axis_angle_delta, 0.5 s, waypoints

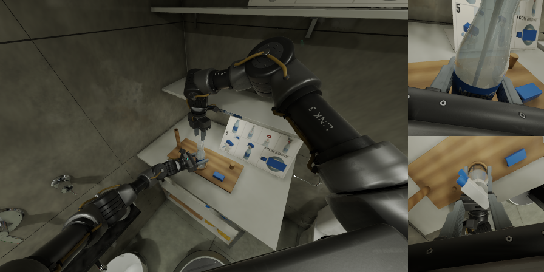R 617 -91 1115, -1 0 -100, -86 -51 1, 39. L 617 -111 940, 32 -93 -17, -95 -32 0, 56. Base. Head -11 44. Camera 131 -16 1589, 71 -14 -69, -19 -98 0

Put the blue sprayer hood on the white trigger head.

right position: -3.8 -3.1 1.7; rotation: 0.00 -0.11 0.99 43.9; gripper: 5.5
left position: 0.0 0.0 0.0; rotation: -0.38 0.81 0.45 0.1; gripper: 4.8
base: 0.0 0.0 0.0
head: 0.2 -0.1
